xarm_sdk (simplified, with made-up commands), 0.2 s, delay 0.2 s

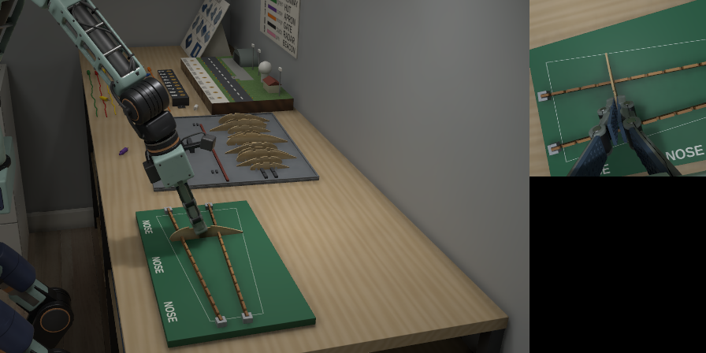R 470 -316 900, 34 1 -94, 1 -100 -1, 2. Base. Camera 250 -1455 1537, 27 87 -42, 96 -28 3
arm.set_servo_cartesian([469.5, -316.2, 900.4, -179.7, -19.9, 0.4])
arm.set_gripper_position(12)
base.move(0.0, 0.0, 0.0)

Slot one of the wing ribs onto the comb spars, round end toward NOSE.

arm.set_servo_cartesian([469.5, -316.1, 900.2, -179.7, -19.8, 0.4])
arm.set_gripper_position(104)
base.move(0.0, -0.3, 0.0)
